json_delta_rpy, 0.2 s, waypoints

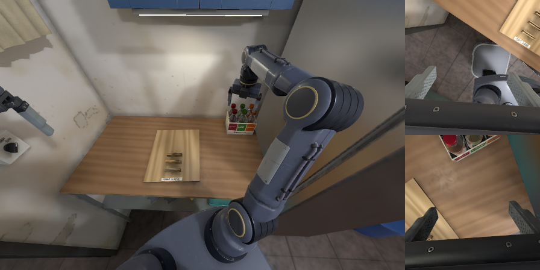R 452 -432 314, 6 -6 -100, -76 -65 0, 110. L 404 268 474, 0 0 -100, 0 -100 0, 110. Base. Head -25 48. Camera 44 -34 706, 60 -28 -74, -42 -91 0

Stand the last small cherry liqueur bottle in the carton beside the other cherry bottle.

{"done": true}
